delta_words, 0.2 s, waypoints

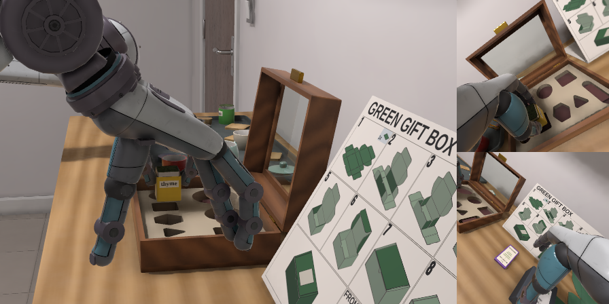R -53 259 635, 0 100 0, 91 0 42, 119, tips 21 -14 152, 30 130 154, 6 130 155. L -100 336 1115, 0 100 0, -98 0 -18, 37, tips 22 -29 153, 29 -86 155, 6 -86 154. Base. Camera 423, 0 26 97, 100 -1 0

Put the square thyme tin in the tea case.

R right 0t500500500m500500500 L left 1 down 10 tipaway 0 close 15t502486497i500509498m500504499 B500501500
